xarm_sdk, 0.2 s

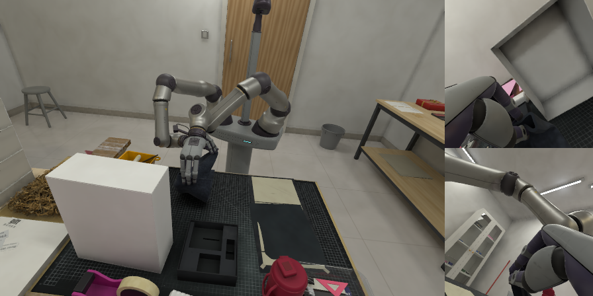R 460 12 120, 11 93 -36, 9 35 93, 0, tips 17 43 138, 23 56 138, 5 55 138, -12 53 134. L 757 43 163, 34 11 -94, -88 -33 -35, 0, tips 15 -39 137, 23 -54 138, 6 -55 138, -12 -52 134. Camera 1281 368 654, -81 -31 -50, -40 91 7
right.set_servo_cartesian([460.3, 12.4, 119.6, 111.3, -2.6, 172.0])
right.set_gripper_position(0)
right.move_thumb(16.6, 42.8, 137.9)
right.move_index(22.8, 56.0, 138.3)
right.move_middle(5.5, 55.4, 138.4)
right.move_ring(-11.9, 53.0, 134.0)
left.set_servo_cartesian([756.6, 42.8, 162.6, -159.3, -0.7, -69.7])
left.set_gripper_position(0)
left.move_thumb(15.4, -38.8, 137.3)
left.move_index(22.6, -54.3, 137.8)
left.move_middle(5.5, -54.8, 138.5)
left.move_ring(-11.9, -52.2, 133.5)

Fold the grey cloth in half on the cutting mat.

right.set_servo_cartesian([458.0, 17.6, 123.0, 111.1, -2.6, 172.1])
right.move_thumb(18.5, 66.6, 129.0)
right.move_index(21.7, 40.8, 132.0)
right.move_middle(5.5, 49.2, 135.0)
right.move_ring(-12.4, 53.1, 134.0)
left.set_servo_cartesian([756.6, 42.9, 162.7, -159.3, -0.7, -69.7])
left.move_thumb(21.4, -77.5, 118.8)
left.move_index(20.8, -31.4, 126.5)
left.move_middle(5.5, -42.6, 131.6)
left.move_ring(-12.3, -52.1, 133.6)
